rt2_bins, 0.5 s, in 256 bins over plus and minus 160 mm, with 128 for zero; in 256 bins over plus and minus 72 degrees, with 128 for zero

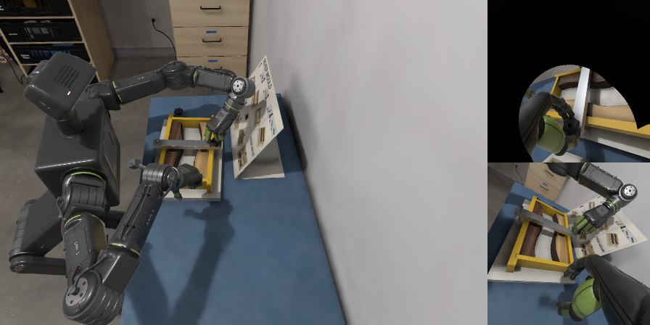R 320 -180 125, 0 0 -100, 65 76 0, 49, tips 15 15 125, 24 79 125, 7 79 125, -10 40 66, -21 39 59. L 460 29 112, 0 0 -100, 91 42 0, 30, tips 14 -24 124, 24 -69 125, 6 -70 125, -10 -43 56, -22 -41 51. Base. Camera 334 -766 946, 18 61 -77, 97 -24 4

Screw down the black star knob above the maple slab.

0 128 128 128 128 128 128 126 128 128 128 128 128 128 128 128 128 128 128 128 128 128 128 128 128 128 128 128 128 126 128 138 128 128 119 128 128 119 128 128 129 132 128 129 130 128 128 128
